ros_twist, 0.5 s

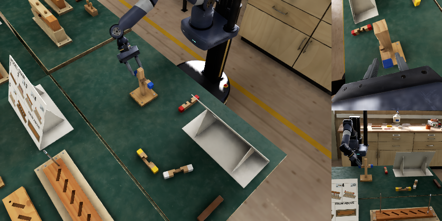R 647 185 943, -9 63 -77, 99 13 0, 48. Base. Camera 1005 1039 1902, -30 -47 -83, -84 54 0

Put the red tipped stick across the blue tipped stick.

twist: {linear: {x: -0.047, y: -0.020, z: 0.032}, angular: {x: 0.00, y: 0.00, z: 0.00}}
gripper: {position: 0.048}
cmd_vel: {linear: {x: 0.000, y: 0.000}, angular: {z: 0.000}}
